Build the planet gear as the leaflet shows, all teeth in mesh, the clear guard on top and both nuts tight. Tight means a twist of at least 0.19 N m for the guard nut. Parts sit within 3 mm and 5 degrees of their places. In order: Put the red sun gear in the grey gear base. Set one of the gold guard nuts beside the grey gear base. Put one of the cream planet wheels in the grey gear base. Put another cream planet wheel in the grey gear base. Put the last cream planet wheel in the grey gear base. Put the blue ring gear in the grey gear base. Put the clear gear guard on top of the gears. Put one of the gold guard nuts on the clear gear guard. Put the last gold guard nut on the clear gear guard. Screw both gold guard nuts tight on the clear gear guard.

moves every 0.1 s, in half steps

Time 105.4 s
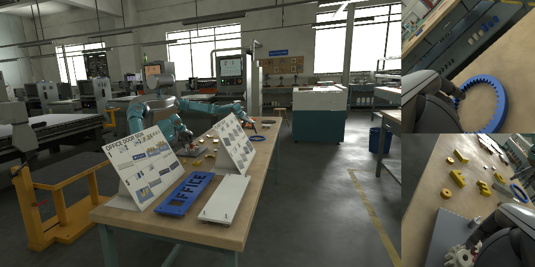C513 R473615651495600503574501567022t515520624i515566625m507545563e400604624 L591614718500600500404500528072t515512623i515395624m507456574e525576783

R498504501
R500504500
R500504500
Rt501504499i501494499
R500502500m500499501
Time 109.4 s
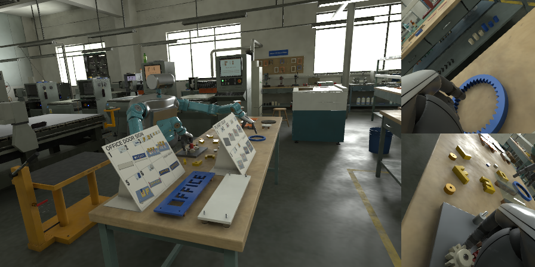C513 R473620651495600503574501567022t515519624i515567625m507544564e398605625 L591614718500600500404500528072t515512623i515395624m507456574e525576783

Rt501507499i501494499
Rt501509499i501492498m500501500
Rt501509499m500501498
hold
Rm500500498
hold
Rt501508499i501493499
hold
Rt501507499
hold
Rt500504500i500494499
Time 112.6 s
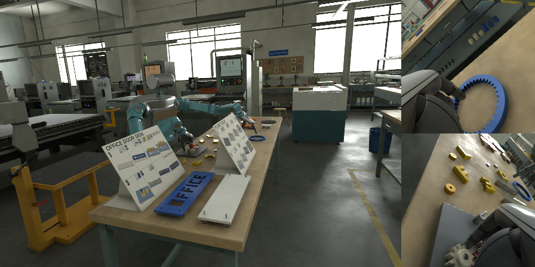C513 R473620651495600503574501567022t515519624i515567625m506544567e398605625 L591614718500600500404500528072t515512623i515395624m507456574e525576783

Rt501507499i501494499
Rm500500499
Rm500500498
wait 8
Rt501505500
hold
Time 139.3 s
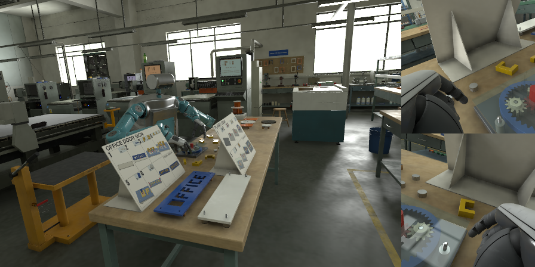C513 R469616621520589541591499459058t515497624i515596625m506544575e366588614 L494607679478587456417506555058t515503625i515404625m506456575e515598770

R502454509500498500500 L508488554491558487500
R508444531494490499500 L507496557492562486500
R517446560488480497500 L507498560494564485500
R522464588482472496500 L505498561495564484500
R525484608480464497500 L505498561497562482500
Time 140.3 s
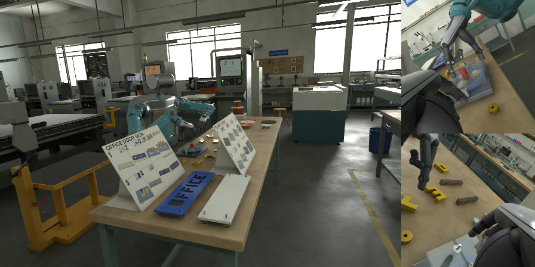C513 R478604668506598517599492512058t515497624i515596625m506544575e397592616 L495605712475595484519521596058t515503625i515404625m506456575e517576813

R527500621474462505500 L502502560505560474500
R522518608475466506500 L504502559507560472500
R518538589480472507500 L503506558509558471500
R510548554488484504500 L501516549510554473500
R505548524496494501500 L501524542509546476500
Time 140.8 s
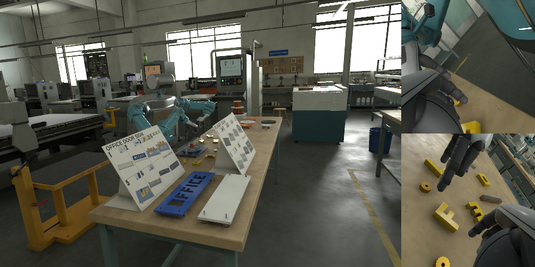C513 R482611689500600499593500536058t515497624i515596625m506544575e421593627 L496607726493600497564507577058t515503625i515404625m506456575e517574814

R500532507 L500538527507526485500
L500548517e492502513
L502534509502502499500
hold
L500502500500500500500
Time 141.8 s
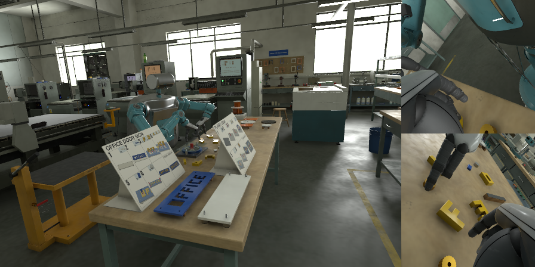C513 R482615690500600500593500536058t515497624i515596625m506544575e419596628 L496615730500600500573500568063t515506625i517400625m506456589e516574815

Lt500507499i505494500m498452543
Lt500505499i503496499m499444526
hold
Lm500482500
Li500497499
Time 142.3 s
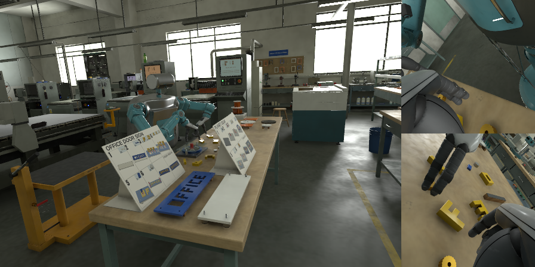C513 R482615690500600500593500536058t515497624i515596625m506544575e419596628 L496615730500600500573500568096t515512623i521398625m504395625e516574815

hold
Rt500499500i501502500m500500504 Lm500499500
Rt500496500i503505500m499503520
Rt500493500i504506500m498525542
Rt500492499i505506499m498548543
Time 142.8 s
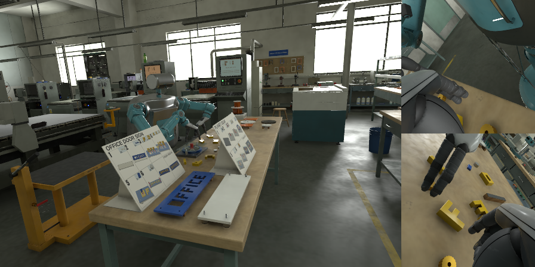C513 R482615690500600500593500536074t515491624i519603625m504556610e419596628 L496615730500600500573500568096t515512623i521395624m504394625e516574815

Ri503504499m499556526
hold
Rm500518500
hold
hold
Rm500501500
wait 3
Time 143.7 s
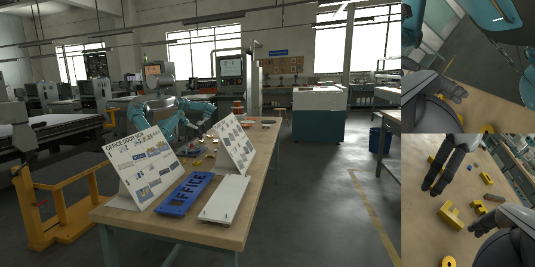C513 R482615690500600500593500536096t515488623i521604625m504606625e419596628 L496615730500600500573500568096t515512623i521395624m504394625e516574815

R500518500t500507501i500497501m500497500 L502518499t500493501i500503501m500503500
R502536499t500513501i500491500m500491500 L504534499t500487501i500509501m500509500
R503540500t500515501i500489500m500488500 L504538499t500485501i500512501m500512500
R501534502t500513500i500490499m500488500 L503532500t500488500i500511500m500512500
R500528503t500512500i500490500m500488500 L500526500t500488500i500509499m500512500
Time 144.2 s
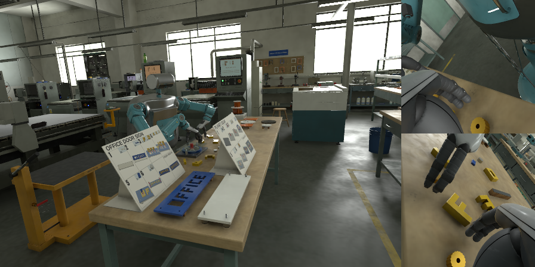C513 R482621690500600500593500536077t515502624i521593625m504596625e416599629 L497622730500600500573500568077t515498625i521407626m504404625e516577815

R501522502t500513500i500487500m500488500 L500518500t500487500i500510500m500512500
Rt500513500i500488500m500488500 L500510500t500487500i500511500m500512500
Rt500511500i500488500m500488500 Lt500489500i500512500m500512500
Rt500510500i500488500m500488500 Lt500491500i500511500m500512500
Rt501510500i500488500m500488500 Lt500491500i500512500m500512500
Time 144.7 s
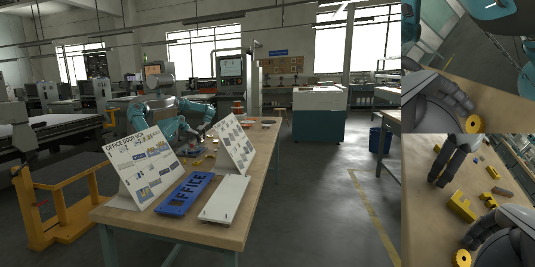C513 R482624690500600500593500536041t514518625i521573625m504575625e416600629 L497625730500600500573500568040t515480625i521424626m504426625e515577815

R500506500t501510500i500489500m500488500 Lt500490500i500513500m500512500
Rt501512500i500494500m500495500 Lt500490500i500509500m500505500
Rt501509499i500496500m500495500 Lt500495500i500507500m500505500
R503506500t500509499m500497500 L501502502t500499499i500503499m500501500
R501500502t501509498i500496499m500498499 L500498500t501491497i500508498m500503499
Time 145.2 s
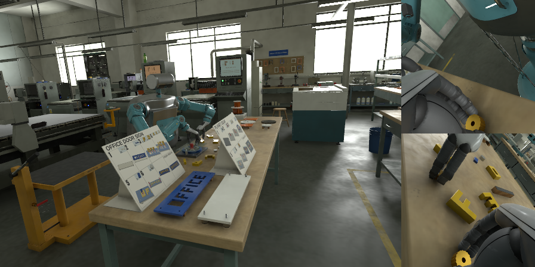C513 R482624690499600499593501536022t515526625i521562626m504563625e416600629 L497624730500600500573500568021t515472625i521435626m504436626e515577815

R500490500t501517495i500491497m500496498 L500488500t502482494i500513495m500505497
R500470500t502523493i500486495m500493497 L503468498t502478492i499515494m500507497
R499450498t501513496i500491497m500495498 L505452496i499515495
R497434490m501494498 L511446487498492501500t503477492i499517494m501507498
R495428479500498500500t501511497 L515446479498482501500t503477492i499518494
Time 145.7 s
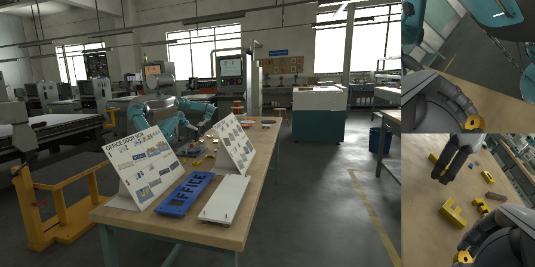C513 R482615690500600500593500536016t515530624i522560625m504563625e419596628 L498616729500600500571500570017t515469624i521436625m504438624e517575814

R493442473500482500500i499493497 L516458478500464500500
R492462469500462500500i499493498m500495498 L516474478500450500500t502484495i499513496m500504498
R491476464500448500500t500511497 L518482477500442500500t502486496i500511497m500503499
R490482460500442500500t501512497 L518486474500438500500
R490488456500440500500t501514496i499491497m500494498 L520488470500438500500i499512496
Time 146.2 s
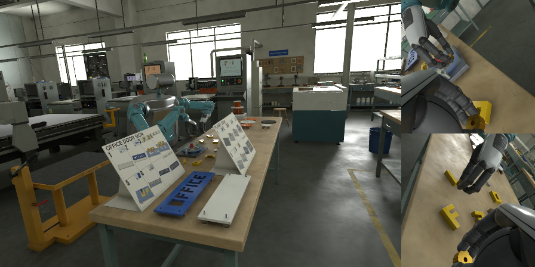C513 R480605681500600500575500566017t515530624i521560625m504563625e415588621 L503608723500600500534500594017t515470624i522436626m504438625e517572815

R487492452500440500500 L521490467500438500500t501484495m500504498
R488496449500440500500 L522490466500438500500i499513496e512500476
R488500447500438500500t501513496i499492497m501495498 L522492466498438501500e514502465
R488500447498438501500 L524492465498438501500
R488500447498438501500t501512497 L522492466500438500500
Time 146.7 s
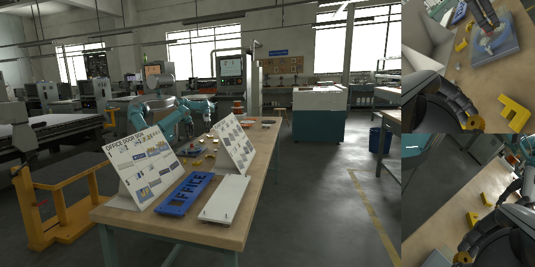C513 R477604667500600500529500596016t515530624i521559625m504562625e414585618 L509606714499600500478500598017t515470624i521437626m504438624e520573807

R488500447500438500500 L524490468499440498500
R487502445500440500500 L522490469499444498500
R486502448497440500500e519460496 L518492474500454500500
R487500452497442500500e516442488 L513496481500466500500
R490500460498454501500e510448490 L506498491500482500500
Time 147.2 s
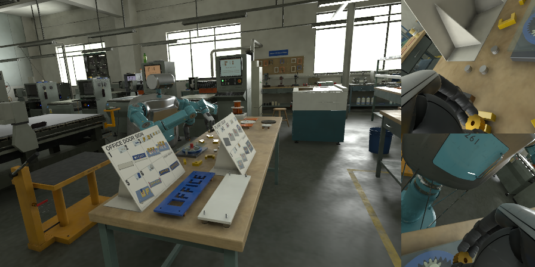C513 R474604653501600500474500597017t515529624i521559625m504562625e418576618 L515604707500600499437500578017t515470624i521437626m504438624e524576793

R493500470498468501500e509464496
R495500484500484500500t500511497i500495498m500496498e503482498
R496500495500494500500t500508498i500496499
Rm500497499
R501500502t500509498
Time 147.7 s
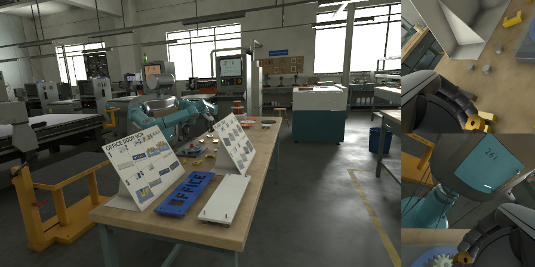C513 R473604649500600501459500591017t515529624i521560625m504563625e419572617 L515604706500600499435500576017t515470624i521437626m504438624e524576792

Ri500495498 Lt503485496
Rm500496498
L501500502
hold
hold
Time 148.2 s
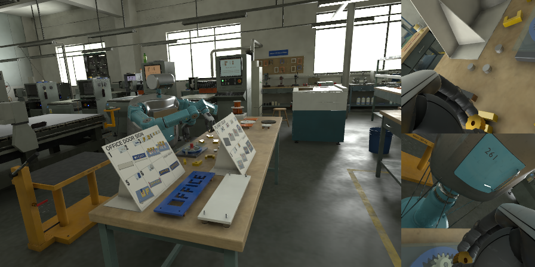C513 R473604649500600500460500591017t515529624i521559625m504563625e420572617 L515604707500600499435500576017t516470624i521437626m504439624e524576792

hold
Rt501510497 B501496500
B504484500
B509469501
Rt501511497i499494498m500495498 L498500494502500499500 B512457501
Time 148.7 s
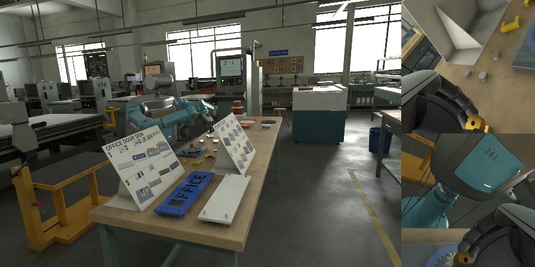C513 R470604640500600500459500591017t515530624i521560625m504563625e417572611 L512604698500600499435500576017t516470624i521437626m504439624e522576786

Rt501512497i499493498 B513454501
B511459501
B508471501
B503488500
Rt501511497m501495498
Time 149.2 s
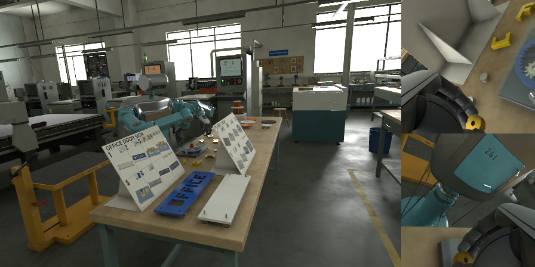C513 R464604624500600501459500591017t515530624i521560625m504563625e411572592 L506604682500600500435500576017t516470624i521437626m504439624e515576767

Lt501485496i499512496m500503500
hold
hold
Rt500510497i500494498 Lt501487496i499511496
Lt501488497m500502499
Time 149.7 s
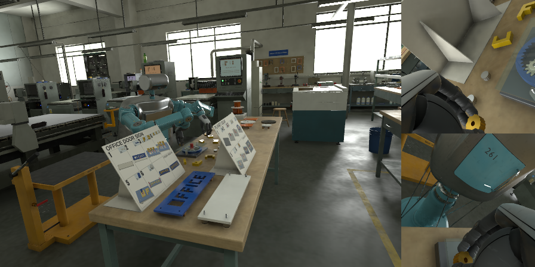C513 R465604625500600500459500591017t515530624i521559625m504563625e411572593 L507604683500600500435500576017t515470624i521437626m504439625e515576768

Lt501489497i500510497
Rt501511497
hold
hold
R504500502500488500500e512488503 L488498487500490500500
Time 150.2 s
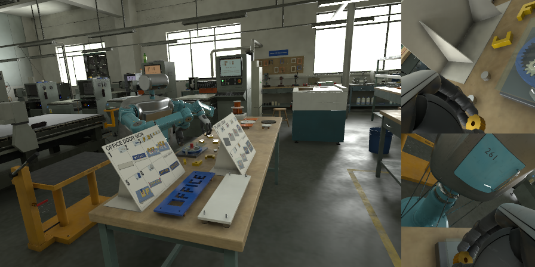C513 R465604625500600500458500591017t515530624i521559625m504563625e411572593 L506604683500600500434500575018t515470624i521437626m504439625e515576768

R511500505500476500500e524476510 L473498473500478500500
R521500505500462500500e543464521 L454500457500464500500
R525502507500450500500e554458530 L442502448500452500500e497490371
R526506508500446500500t501513497i499493498e555458534 L437504444500446500500e489472362
R523510508499448498500t501515496i499492497m500494498e548462535 L442510448500448500500e482450374
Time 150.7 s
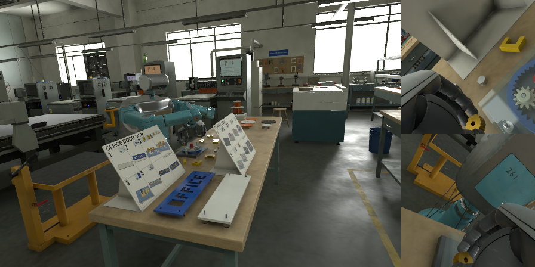C513 R470605627500600501429499571017t515530624i521559625m504563625e422563599 L495604672500600499413500549018t515470624i521437626m504439625e515575741

R518518507499464498500t502516495i499490496m500493497e534474527 L458522463500466500500e485452419
R512528503497482500500e520488517 L480530483500486500500e494470465
R508522501t501513497i500493498m500494498e509496509 L494524495e499490491
Rt501510497i500495498m501495498
hold
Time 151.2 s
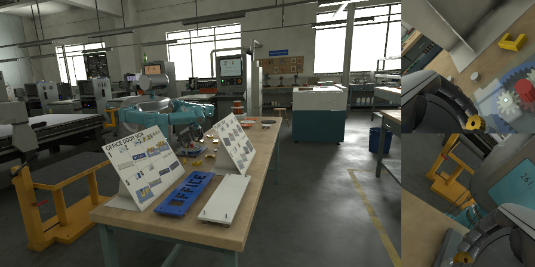C513 R473609628500600500418500557017t515530624i521559625m504562625e427559604 L489609666500600500406500535018t515470624i521437626m504439625e513568730

L498500501500500500500
L500500500
R499500498502500499500t501513497i499493498m500495498
R495500496505500496500 L500498500502500499500
R491502494507500492500e483494483 L500500500504500495500e499484491
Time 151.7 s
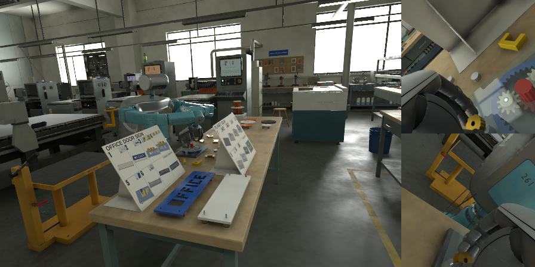C513 R472609628502600502418501557016t515530624i521559625m504562624e426560603 L489609666501600500406500535018t515470624i521437626m504439625e513568730

R492504496e485490486 L500504500e500478493
R496508498t500512497e494492495 L500506500e500484497
R501510502t500511497i500494498e500498500 L500510500e502488499
R501510502t500510497 L501510502e501488502
R500508500i500495498m500496498 L500506500e501492502
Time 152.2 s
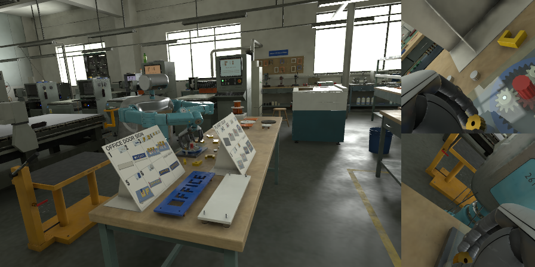C513 R472612627504600503418501558017t515529624i521559625m504562624e425558601 L490611666502600501406502535018t515470624i521437626m504439625e513564729

Rm500496499
hold
Rt501514496i500494498
Rt501516495i500492498m500495498 L498500501500502500500t502491498i499509498m501502499
R498500501500508500500t501515496i499493498 L500498500500510500500t501496499i500504499m500501499e505486506
R498500501501522502500t500513496i499495498 L500498500500522500500t500499500i500501500m500501500e507470517
R498500504503554500500t500511497i499496499m500496499 L500500497501552502500
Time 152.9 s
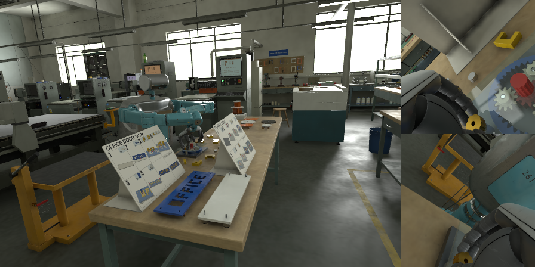C513 R471612627503600503422501563016t515529624i521558624m504562624e424559600 L490612666502600501409502542019t515471625i522436626m504438625e514560731

R498500504503588500500t500509498i500497499m500497499 L502500499502588503500
R499500506504606502500t500506499i500499500m500498499e422508448 L501500502504608502500t500498500m500501500
R499500506505610504500 L500500500501612502500
R501500504505606504500t500507498e412496458 L500500500501606502500t499498499
R501500504505600504500i500498499 L500500500502600503500t499497499m500502499e503458552
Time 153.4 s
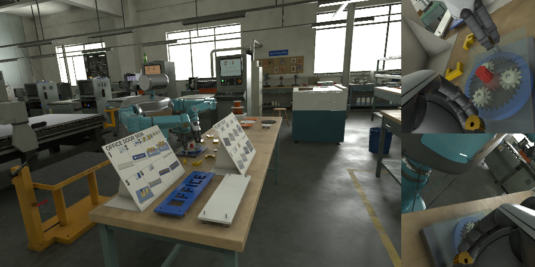C513 R471612628504600502493498600018t515529624i521559625m504563625e404560588 L489612666502600502468498595020t516472625i521436626m504438626e519558753

R502500503504592502500 L502500499502592503500i500502499e498436521
R501500502506584501500t501508498i500497499m501496499 L503498498501582504500t499497499
R503500500504578502500t501509498i500496499 L503498498500578503500t499496499
R503500500502576503500t502510497i499495498m500494498e462462493 L502498499500576503500
R503500500501574502500t502510498m500494498 L500498497501574502500i500503499
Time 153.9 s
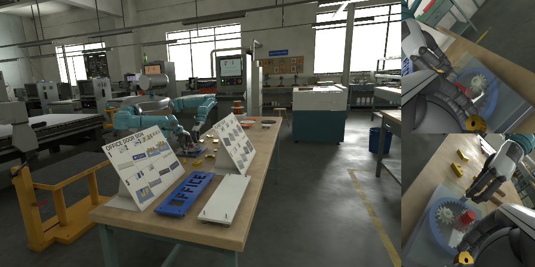C513 R471612629503600502571497570017t514530624i521559625m504563625e389554583 L489612666502600502551497586019t515472625i522436626m503438625e518552754

R502500499503572500500 L500498497501574502500t499495499e498524457
R502500499504574502500e489496498 L499500498501576502500m501502499
R502502499504576502500e499526498 L499500498503578500500t499496499i499502499
R503502498502580503500t501508498i500495499m500495498 L499498498502580499500t500493499i499504499
R503502498502590503500t501507498m500496498 L499498498503588500500t500490497i499506498m500503499
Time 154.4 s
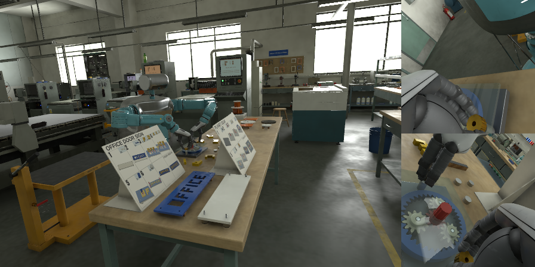C513 R472612630502600503600497510017t515531624i521560625m504564625e388553583 L489612666502600501594498533019t516472625i521436625m504439625e517558741

R504502495502604503500i500495499m500495498 L499498498503602500500t500487497i499508498e470506405
R502502493502612503500t501506499i500496499 L497500500503610500500t499488497
R502502493502614503500t501505499m501494498 L497500500504612499500t499489497e455494404
R501500494500586503500 L497498500504586499500t498490497i500507498
R499500496498540501500m500495499 L499498498503542498500t498491497i500506498
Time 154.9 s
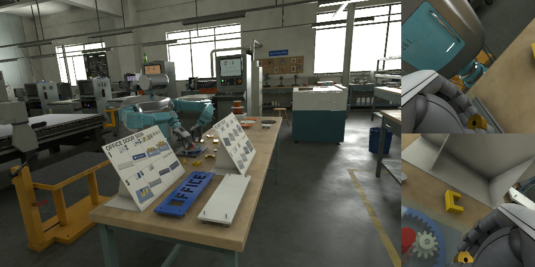C513 R473612629503600504572500431017t515530624i521560625m504564625e407556589 L489612666502600501587499451018t517471625i521436625m504439625e509558718

R499500498498510501500t499504499i499498499m500497499 Lt498492498
Lm500502499
Rm500498499 Lt498491498i499507498
R496502498t500502500i500499500m500499500 L497498500500498500500t499496499i500503499m500501500
R495502496500494500500t501500500i501500500m500499500 L497498500500494500500t500500499i500499500m501500500
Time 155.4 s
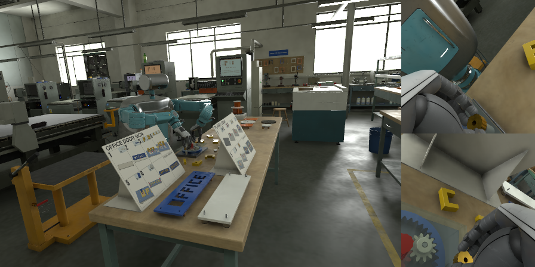C513 R473612629504600503565500424018t516529624i521560625m504564625e409556590 L489612666502600501582499443018t517471624i522436625m504439625e508558718

R493502498498468501500t500499500i500501500m500501500 L499500498499470498500t500501500m500499500
R493502498497430500500t500498500i500501500m500502500 L499500498500432497500t500501500i500498500m500498500
R495502496496406498500t499498500i500501500m500503500e410492469 L500500500499406498500t500502500i500498500m500497500e538500572
R495502496496398498500t499497500i500502500m500503500 L501502502499400498500t500503500i500497500m500496500
R496500498496400498500t499496500i500506500m500503500 L501500502499402498500t500504500i500497500m500496500
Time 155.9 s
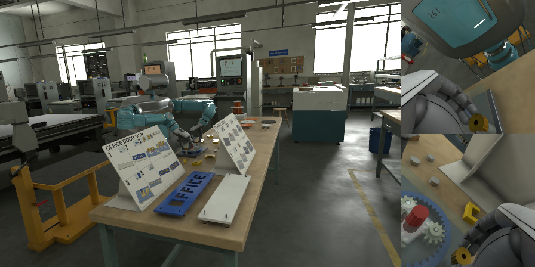C513 R472612628503600502597498475025t516526625i521566626m504567625e393555584 L489612666503600501600497500025t517474624i522433625m504436625e515559731

R498500497496404498500t499498500i500505499e452474493 L501500502498406501500t500502500e524490584
R499500496498410497500e477450499 L501500502498412501500m500498500
R502498496498420497500i500501500m500501500 L501500502497422500500t499499500m500497500
R504498495498428497500i500499500 L501500502497428500500i499500500
R503498498498430497500 L501500502497430500500e503468545
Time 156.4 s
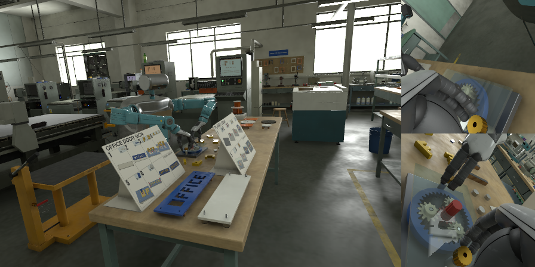C513 R472612628503600501589497545031t515524625i521570625m504569625e387549583 L489612666502600502576497565030t516476624i522431625m504432625e518555750

R503498500499428496500 L501500502500428500500e499452533
R503500500498424497500 L500500500500426500500
R500500500498426497500 L500500500497426500500e493454508
R501500502499428498500 L500500503497428500500
R501500502496428498500e557510518 L498500501498430501500e497484492
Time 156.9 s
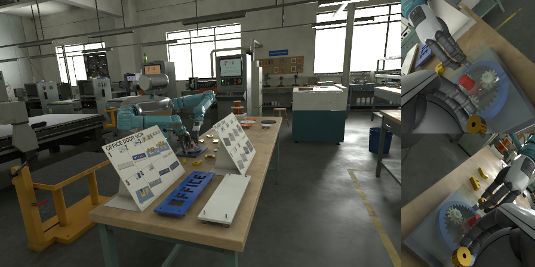C513 R472612628504600503536496593030t515524625i521569625m504569625e396557585 L489612666502600502513498599030t516475624i521431625m504431625e517543754

R501500502496422498500 L500500500500420500500
R500500500496412498500 L500500500499410498500
R500502500496404498500e581502540 L502498499496402498500
R501502502495400496500 L502498499496400498500e487506418
R501500502493400498500 L500500500499398498500
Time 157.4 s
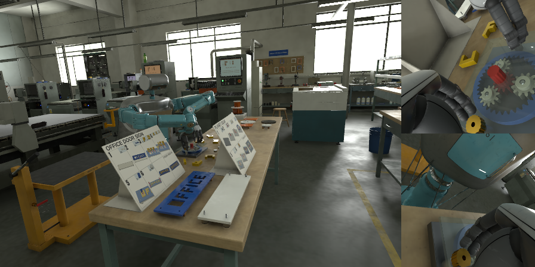C513 R472612628505600504457499590030t515524625i521569625m504569625e416558594 L490612666501600501437500577030t516475624i521431625m504431625e516545742

R498500501493400498500e567492550 L500500500499398498500e471504402
R500500500494428499500 L498500501499426498500
R500500500496468498500 L498500501500468497500
hold
hold
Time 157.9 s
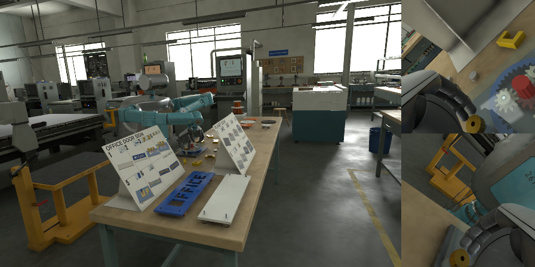C513 R472612629505600504418502557030t515524625i521569625m504569625e425557601 L490612666502600500407501536030t516475624i521431625m504431625e512546728

R502500499500504500500t500503499m500499500 L498500501501504502500t499499500i500501500m500501500
R502502499500512500500t500506500i500496500m500495500 L498500501500512500500t499495500i500505500m500505500
R502502499501546502500 L498500501500546500500i500505500
R502500499504580502500t500499500i500496500m500495500e452504461 L500500500501580502500t500495500i500505500m500505500e524492577
R499498498505598504500t501502499i500501500m500499500 L500498500501598502500t501497499i500503499m500501500
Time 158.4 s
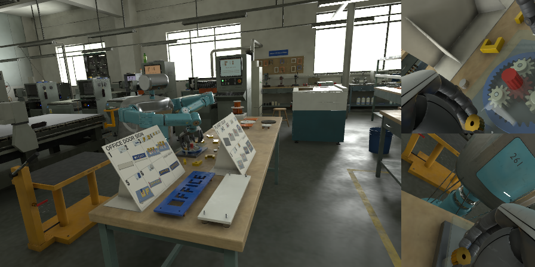C513 R473612628505600503440501580023t515527625i521566625m504564625e420558597 L489612666501600501423501563021t515471625i521435626m504436625e515545736

R499498498505602504500t501509498i499496499m500499499 L500498500501602502500t501487496i500508497m500503498
R502498499507600502500t502519495i499490497m500496498e417498454 L500500500501600502500t502477492i499514495m500506497e510492582
R500498500507596502500t503528490i499484495m500492497 L500500500501598502500i499515495
R500498500507586502500t504528489i499483494 L500498500501588502500t501477492i499515495m501507498e496470532
R500498500506576501500t504525490 L502498499498576501500
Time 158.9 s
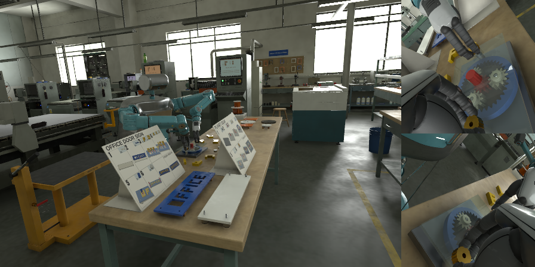C513 R473612628504600503524496597017t514532624i521564625m504562624e400557586 L489612667502600502500498600016t517469624i521437625m503437624e517541753

R500498500504570502500t504523492i500485495 L502498499498568501500t500479492i499514495m501506498
R500498500504568502500t503520493i500487496m500495498e455474489 L500498497498568501500t500480493i499512496m501505498e507536500
R500498500504568502500t503518494i500489496m500496498 L499498496501570502500t499482494i500511497e512572496
R500498500504570502500t503515495i499490497m500497499e472450498 L500498497501570502500t499483494i500510497m500504498e508578484
R500498500504568502500t503514496i499492498 L500498497501568502500t499484495i499508497m500503499
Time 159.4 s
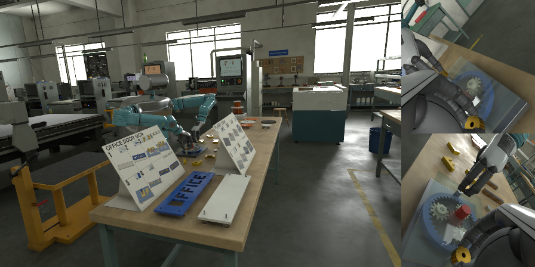C513 R472612627504600502577496564017t514531624i522564625m504562624e389549583 L489612667502600501559498581017t517469624i522438625m504438624e518551753

R500500500504566502500t503513497m501498500e486468501 L499498496500566500500t498485495
R500500500504566502500t502512497e490508497 L499498496500568500500t498487496i499507498m501502499
R498500501505574504500e492544493 L498498494501574502500
R499500498504584502500t503511497i499493498m500498499e506556495 L498498494503584500500t498485495
R500500497504592502500t503509497i499494498m500498499 L496498495503592500500
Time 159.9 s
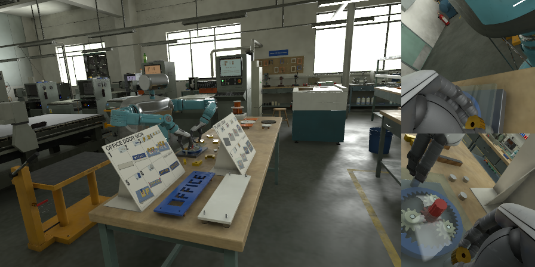C513 R472612628503600503600497503018t514531624i521565625m504562625e387552583 L489612667502600501596498527018t517470624i521437625m504437624e517558740

R500500497504598502500t503508498i499495498 L495498496501598502500
R500500497505602504500i500494499m500499500 L495498496501600502500e464490410
R498500497505604504500t503512497i500492498m500498499 L495498496502602499500t497484495i499509497m500503499
R498498497502578503500t503515496i500491498 L492498496502578499500t497483495
R499500498500538503500t503514496i499492497
